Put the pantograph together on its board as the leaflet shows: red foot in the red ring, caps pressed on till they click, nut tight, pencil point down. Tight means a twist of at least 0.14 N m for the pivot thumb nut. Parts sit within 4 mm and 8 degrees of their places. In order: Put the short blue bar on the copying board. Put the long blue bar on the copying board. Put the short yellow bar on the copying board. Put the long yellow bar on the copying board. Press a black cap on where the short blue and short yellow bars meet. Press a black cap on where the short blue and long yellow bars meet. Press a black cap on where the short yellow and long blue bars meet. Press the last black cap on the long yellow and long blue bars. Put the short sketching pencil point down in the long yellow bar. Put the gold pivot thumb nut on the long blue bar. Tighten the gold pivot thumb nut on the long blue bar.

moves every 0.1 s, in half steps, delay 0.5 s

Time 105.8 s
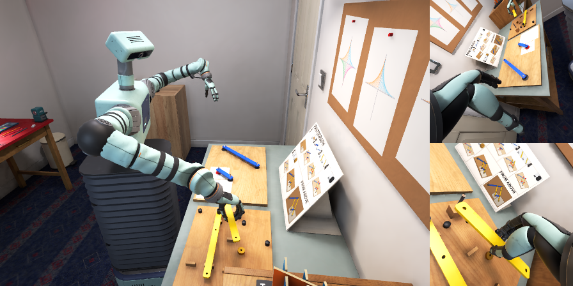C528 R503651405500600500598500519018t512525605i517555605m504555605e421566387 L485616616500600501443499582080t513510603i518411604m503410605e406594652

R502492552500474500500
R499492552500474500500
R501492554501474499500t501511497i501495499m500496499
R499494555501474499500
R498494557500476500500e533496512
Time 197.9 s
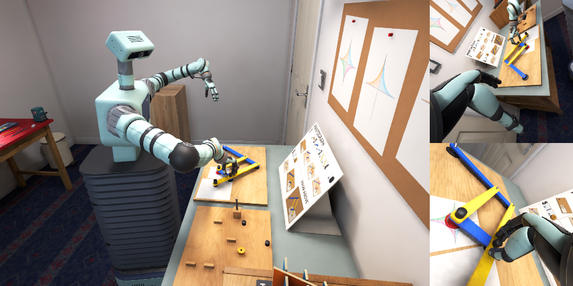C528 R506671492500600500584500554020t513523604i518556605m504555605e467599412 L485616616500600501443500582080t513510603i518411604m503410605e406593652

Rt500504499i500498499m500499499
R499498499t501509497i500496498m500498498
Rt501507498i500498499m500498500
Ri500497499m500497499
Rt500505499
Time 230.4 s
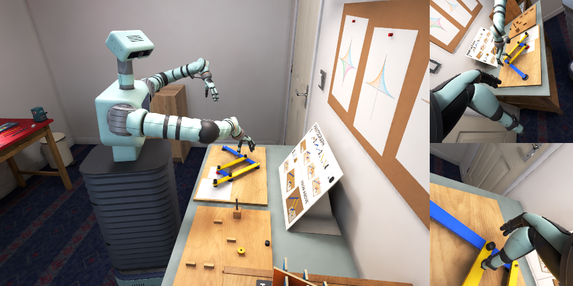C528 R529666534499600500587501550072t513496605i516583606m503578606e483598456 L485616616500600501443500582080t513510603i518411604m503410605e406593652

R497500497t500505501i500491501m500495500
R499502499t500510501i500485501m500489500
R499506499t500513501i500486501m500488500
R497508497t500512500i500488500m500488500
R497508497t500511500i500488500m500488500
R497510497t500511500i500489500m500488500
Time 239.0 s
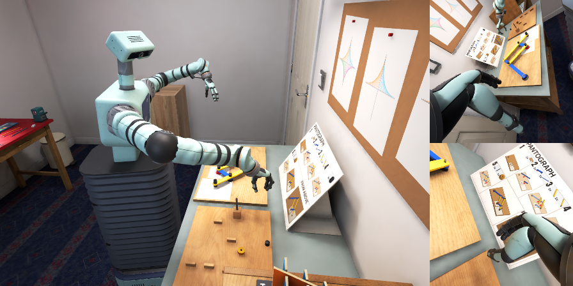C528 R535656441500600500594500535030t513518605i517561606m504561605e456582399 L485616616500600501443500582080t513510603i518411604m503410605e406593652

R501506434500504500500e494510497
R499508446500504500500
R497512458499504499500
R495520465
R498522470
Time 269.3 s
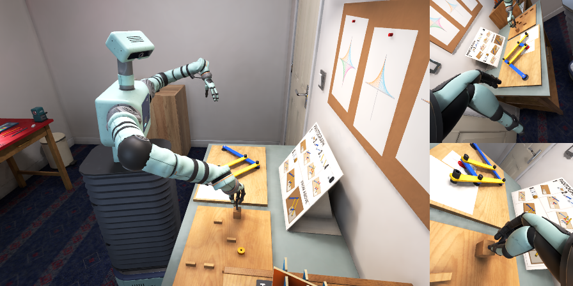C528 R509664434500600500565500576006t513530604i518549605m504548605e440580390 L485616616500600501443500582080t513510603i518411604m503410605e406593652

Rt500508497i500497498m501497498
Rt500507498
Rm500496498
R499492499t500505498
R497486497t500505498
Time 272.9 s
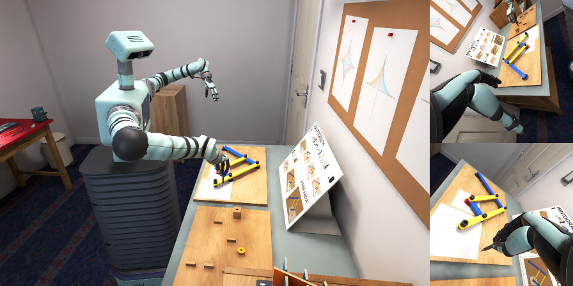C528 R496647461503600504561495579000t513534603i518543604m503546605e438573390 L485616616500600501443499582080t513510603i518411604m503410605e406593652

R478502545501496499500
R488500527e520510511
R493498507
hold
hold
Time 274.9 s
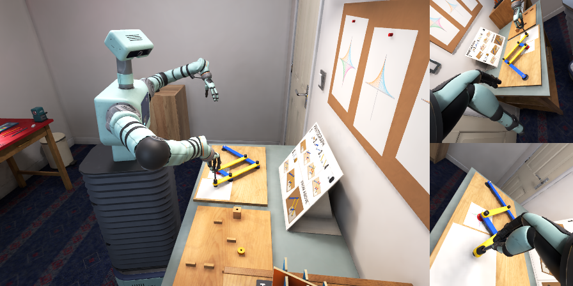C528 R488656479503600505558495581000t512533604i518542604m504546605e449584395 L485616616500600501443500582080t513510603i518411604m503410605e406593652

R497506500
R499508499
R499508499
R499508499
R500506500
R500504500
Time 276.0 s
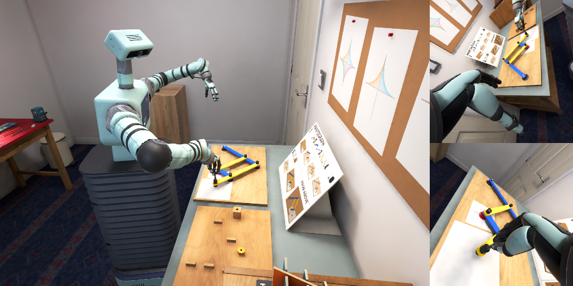C528 R488660480503600505558495581000t512533604i518542604m504546605e450587395 L485616616500600501443500582080t513510603i518411604m503410605e406593652

R499510499
R496508499
R496506499
R497504500
hold
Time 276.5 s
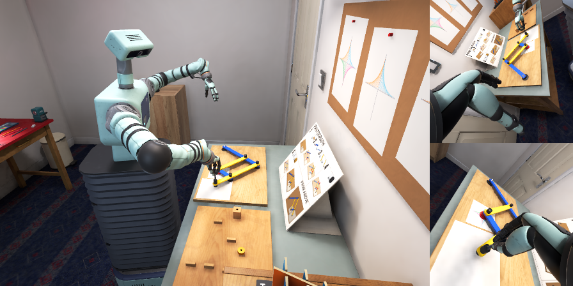C528 R488660480503600505558495581000t512533604i518542604m504546605e450587395 L485616616500600501443500582080t513510603i518411604m503410605e406593652

R497500500
hold
hold
hold
Rt500503499i500499500m500498499
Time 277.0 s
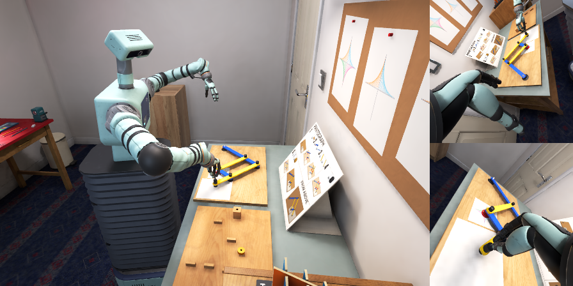C528 R488663480503600505558495581000t512533604i518542604m504546605e450589395 L485616616500600501443500582080t513510603i518411604m503410605e406593652

Rt500501500i500499500m500499500
Rt500499500i500501500m500501500
Rt500498500i500502500m500502500
Rt500498500i500503500m500502500
Rt500497500i500504500m500503500
Rt500491500i500510501m500508500
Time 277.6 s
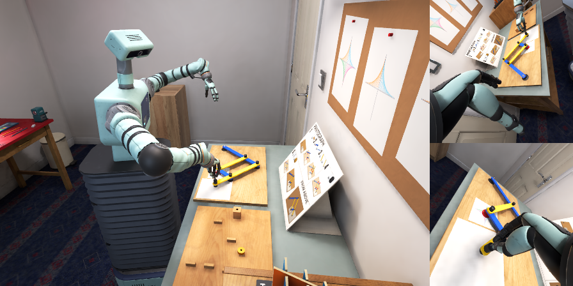C528 R488664480503600505558495581000t513533604i518542604m504546605e450590395 L485616616500600501443500582080t513510603i518411604m503410605e406593652

Rt500486500i500516501m500513500
Rt500483500i500519501m500515500
Rt500488500i500514500m500512500
hold
hold
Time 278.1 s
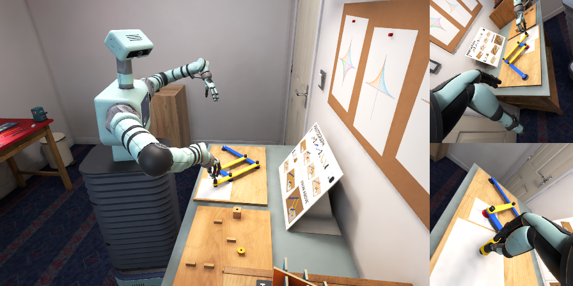C528 R488664480503600505558495581006t513529604i518546604m503549605e450590395 L485616616500600501443500582080t513510603i518411604m503410605e406593652

hold
hold
hold
hold
R499482499t500499500i500501500m500501500
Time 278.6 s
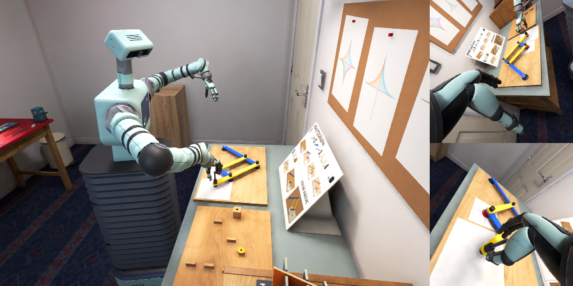C528 R488664480503600505558495581043t513512604i518567605m503567605e450590395 L485616616500600501443500582080t513510603i518411604m503410605e406593652

R499468499
R499462499
R499458499
R499458499
R500460497500502500500
R503474489500510500500
R505488474499520501500
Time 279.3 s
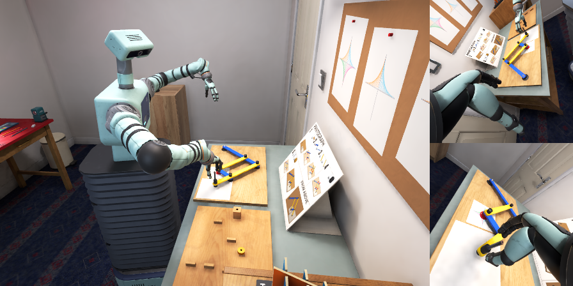C528 R488659480503600505558495581045t512511604i518568605m503568605e450587395 L485616616500600501443500582080t513510603i518411604m503410605e406593652

R509492456499524501500
R516492438499524501500
R522494423497524503500
R523498414497526503500
R525498406499526501500
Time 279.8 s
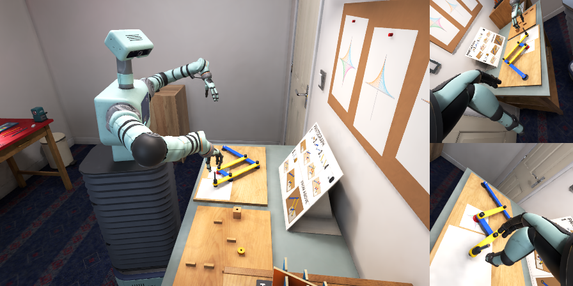C528 R489651478503600504562495578045t512510604i518568605m503568605e448581394 L485616616500600501443500582080t513510603i518411604m503410605e406593652

R526494402499526501500
R526494405496524501500
R527496409496524501500
R525498415499526501500
R519500421499528501500
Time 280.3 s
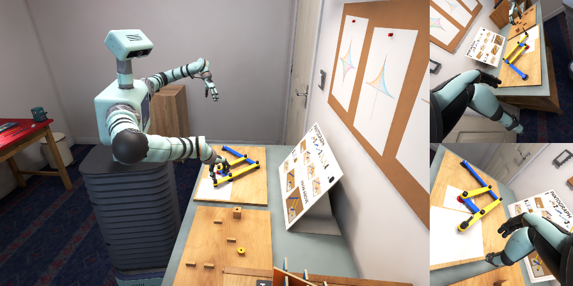C528 R494650458501600502579498561045t512510604i518568605m503568605e437575389 L485616616500600501443500582080t513510603i518411604m503410605e406593652

R516506426497528500500
R512512431499528499500
R512518431499528499500
R515522431499528499500
R513526429500528500500
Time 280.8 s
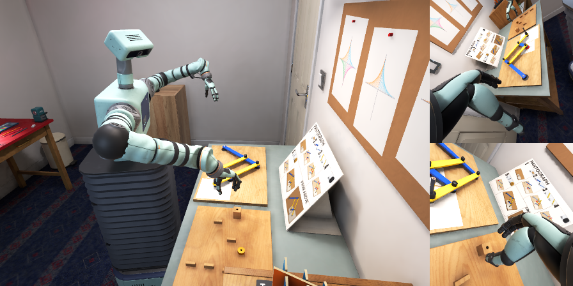C528 R502650433500600501592500540045t512510604i518568605m503568605e428570387 L485616616500600501443500582080t513510603i518411604m503410605e406593652

R512528428500528500500
R513532429499530499500
R512534431499530499500
R512532433499528499500e521518504
R515528439497526500500
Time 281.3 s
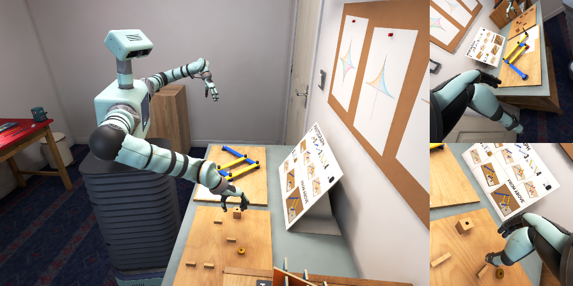C528 R506655414500600500599500514045t512510604i518568605m503568605e426570386 L485616616500600501443500582080t513510603i518411604m503410605e406593652

R510516465499516501500
hold
hold
R499496501499500499500
hold
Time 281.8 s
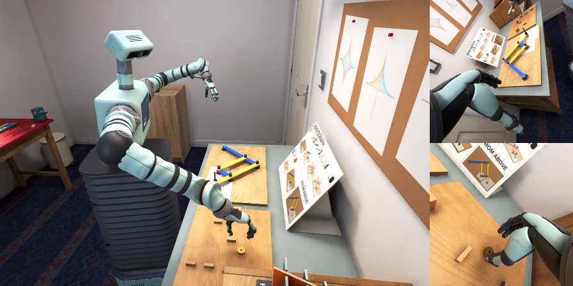C528 R511666393500600500599501484045t512510604i518568605m503568605e430576387 L485616616500600501443499582080t513510603i518411604m503410605e406594652

hold
hold
hold
hold
R499496501
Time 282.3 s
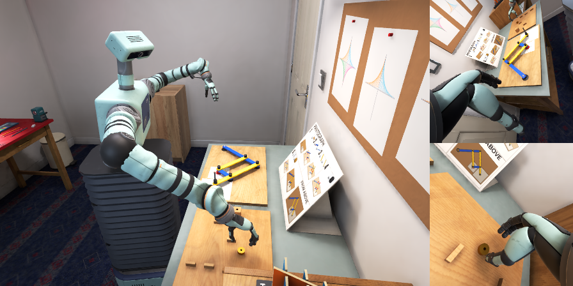C528 R511666391499600500598500482045t512510604i518568605m503568605e431576387 L485616616500600501443500582080t513510603i518411604m503410605e406593652

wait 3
R493508501
R492518503
R494524503
R497526500
R499526499
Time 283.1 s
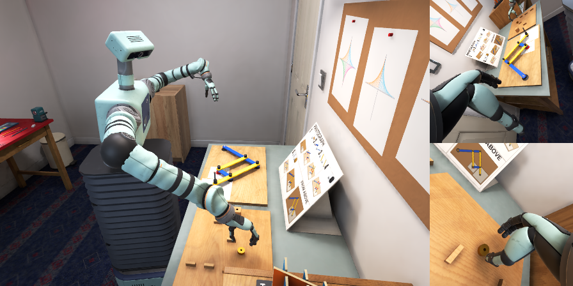C528 R511666391500600500598500482045t512510604i518568605m503568605e431576387 L485616616500600501443499582080t513510603i518411604m503410605e406593652

R497520500
R497510500
hold
hold
hold
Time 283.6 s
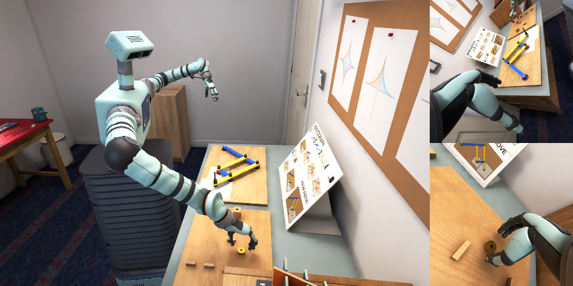C528 R511673392499600500598500482045t512510604i518568605m503568605e432579387 L485616616500600501443499582080t513510603i518411604m503410605e406593652

R497504500
R494510500
R497512500
R497508500
R497504500
hold
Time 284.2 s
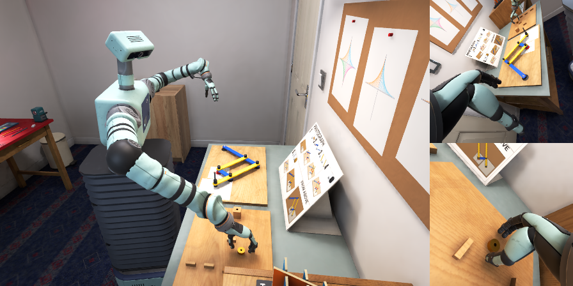C528 R510675391500600500598500482045t512510604i518568605m503568605e433581387 L485616616500600501443499582080t513510603i518411604m503410605e406593652

R499496501
hold
Rt500503500i500497500m500497500
Rt500505500i500495500m500495500
Rt500505500i500495500m500495500
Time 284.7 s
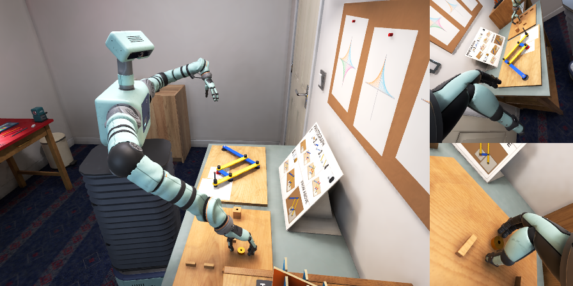C528 R510678391499600500598500482045t512510604i518568605m503568605e434583387 L485616616500600501443500582080t513510603i518411604m503410605e406593652

Rt500505500i500495500m500495500
Rt500504500i500496500m500495500
Rt500504500i500496500m500495500
Rt500504500i500496500m500495500
Rt500504500i500496500m500495500
Rt500504500i500496500m500495500
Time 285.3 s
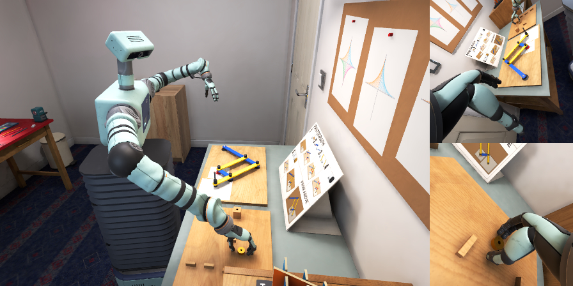C528 R510678391500600500598500482037t513514604i518564605m503564605e434583387 L485616616500600501443499582080t513510603i518411604m503410605e406593652

Rt500504500i500496500m500495500
Rt500505500i500496500m500494500
Rt500499500i500496500m500500499
Rt500499500i500495500
Rt500506499i500499500m500497499
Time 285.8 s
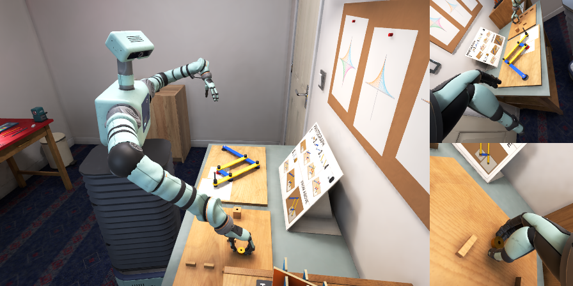C528 R510678391500600500598500482024t513520605i518557605m503556605e434583387 L485616616500600501443499582080t513510603i518411604m503410605e406593652

Rt501513497i499497499m500494499
Rt501511497m500495499
Rt501511497i500496498
Ri500495498m501495498
R497492500t500510498
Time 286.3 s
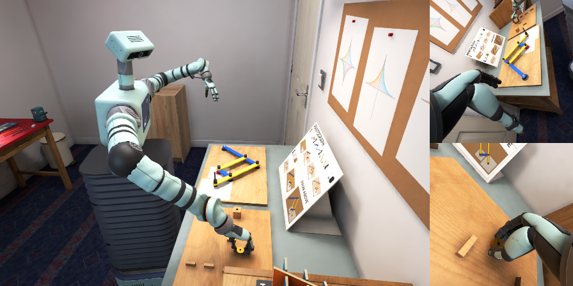C528 R510678391500600500598500482020t513520605i518552605m503554605e434583387 L485616616500600501443499582080t513510603i518411604m503410605e406593652

R497486500m500494498
R497478500
R499468501
R499448513500492500500
R499432527500484500500
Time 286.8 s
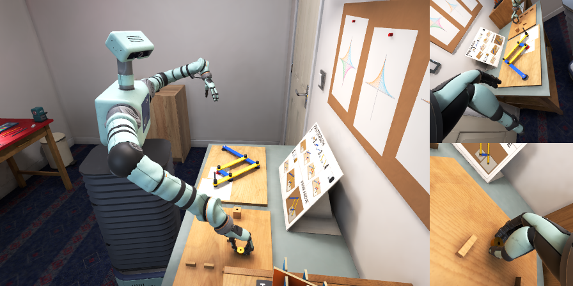C528 R510678391500600500598500482017t514523604i518553605m503553606e434583387 L485616616500600501443499582080t513510603i518411604m503410605e406593652

R500426540501478499500t499511497
R500428548501474499500t499513496i500494498
R505436555501472501500t499514496m501493497
R509446559501470501500t500514496i500493498
R513454566500468500500
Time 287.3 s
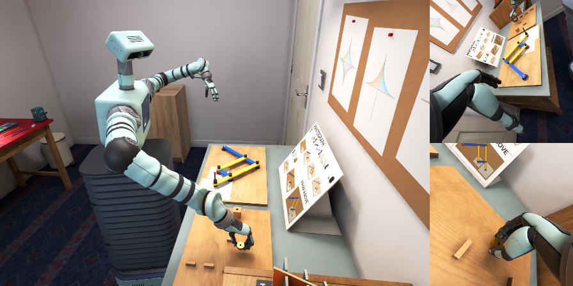C528 R510671392500600500599500484017t514523605i518553605m503553606e432578387 L485616616500600501443499582080t513510603i518411604m503410605e406593652

R516458572500468500500
R516464580501470501500i499494498
R516468586501470501500
R516476595500470500500
R515486593501472499500
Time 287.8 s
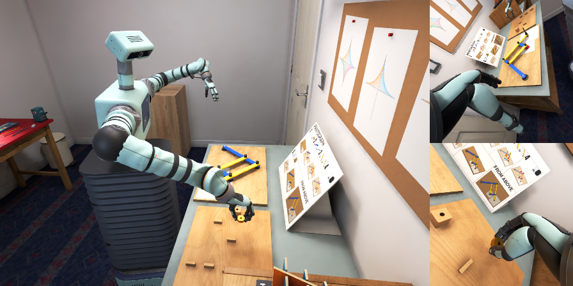C528 R512653406500600500600500509016t513524605i518552605m503553606e428571387 L485616616500600501443499582080t513510603i518411604m503410605e406593652

R509492556501482499500e533504512
R502494518
hold
R496498499
hold
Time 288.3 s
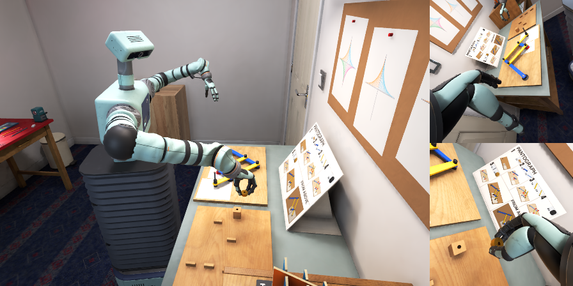C528 R517644429500600499593501537016t513524605i518552605m503553606e435572389 L485616616500600501443499582080t513510603i518411604m503410605e406593652

B500508500
B500521500
B500534500
B500545501
Rm500492496 B500554501
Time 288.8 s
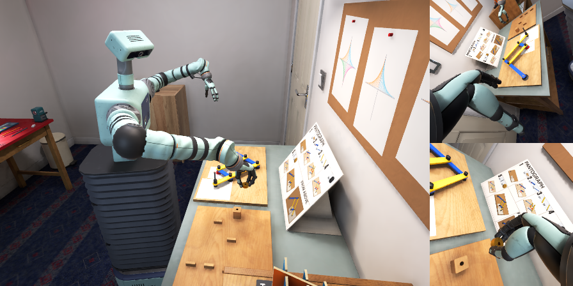C528 R518644436500600500589500545016t513524605i518552605m503553606e438572390 L485616616500600501443500582080t513510603i518411604m503410605e406593652

B500558500
B500558500
B500554501
B500546501
B500535500
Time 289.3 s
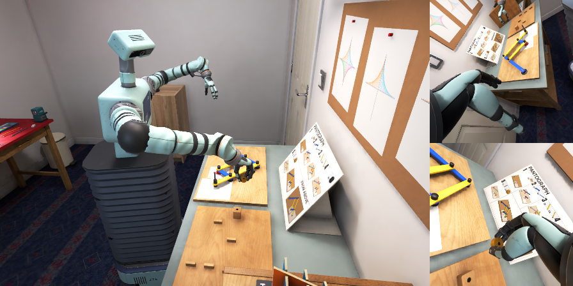C528 R517644449500600500589500545016t513524605i518552605m503553606e438572404 L484616629500600501443499582080t513510603i518411604m503410605e404593665

B500522500
hold
hold
R499500513501484499500 B500500500
R498498542500470500500
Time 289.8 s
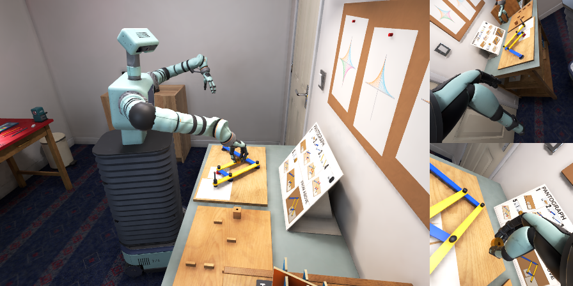C528 R515643481500600499589500545016t513524605i518552605m503552605e435572434 L481616661500600500443500582080t513510603i518411604m503410605e402593695

R495494559500466500500
R494494561500464500500
R493496555500464500500
R493498550500464500500
R495502548500464500500
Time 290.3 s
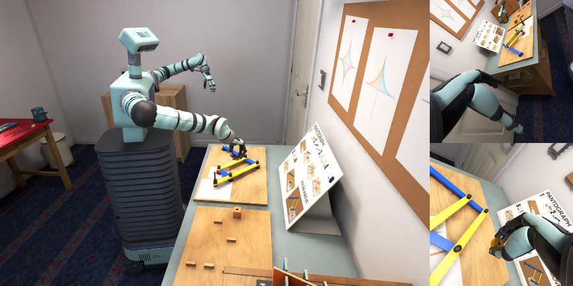C528 R514644488500600500585500552016t513524605i518552605m503552605e437573441 L481615665500600501443499582080t513510603i518411604m503410605e402593701

R498504548503464500500
R499506550503466500500
R500504551500466500500
R495504551500464500500
R492506551500464500500
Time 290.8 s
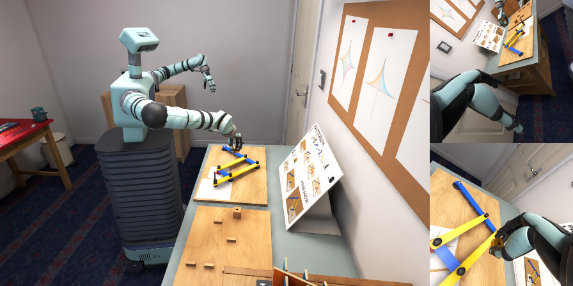C528 R513644503500600499566500575016t513524605i518552605m503552605e443576443 L481616666500600501443500582080t513510603i518411604m503410605e402593701

R492506551500466500500e538516532
R493504552501466499500
R492504551501466499500
R492506548500464500500t499514496m501491496
R492508548499464499500
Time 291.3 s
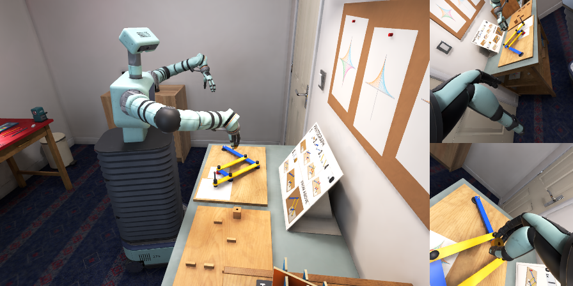C528 R513646516500600500536500593016t513524605i518552605m503552605e452582449 L481616666500600501443499582080t513510603i518411604m503410605e402593701

R492510548500466497500
R489510545501466499500
R486512545501466499500
R485514547500466497500
R485516547500464497500
